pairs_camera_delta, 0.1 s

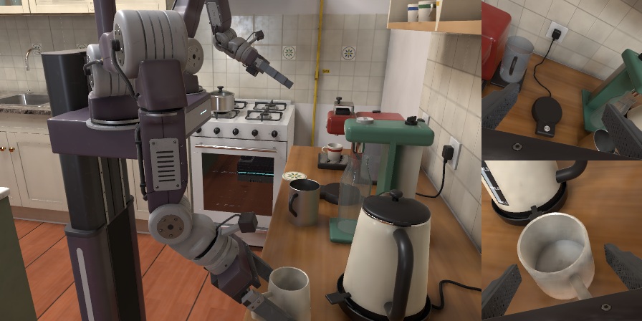R 75 250 664, 70 63 34, 15 35 -93, 110. L 150 -259 1237, 78 60 -18, -28 8 -96, 110. Camera 535, 0 -94 -34

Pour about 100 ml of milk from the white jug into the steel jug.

R: position x=+9 y=+10 z=+5 rotation rx=-0.3 ry=+0.2 rz=+0.0 | L: position x=+0 y=+0 z=+0 rotation rx=-0.1 ry=+0.0 rz=-0.1
